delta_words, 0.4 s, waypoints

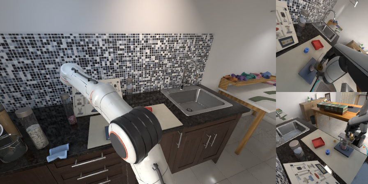R -188 422 570, 0 100 0, 87 0 49, 21, tips 21 36 176, 22 96 178, 9 62 105, -14 57 94, -30 56 84. Camera 618, 0 46 89, 100 0 0

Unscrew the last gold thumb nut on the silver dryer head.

R right 0 tipaway 0 close 6t500504500i499495499m500500500r500500500l500500500
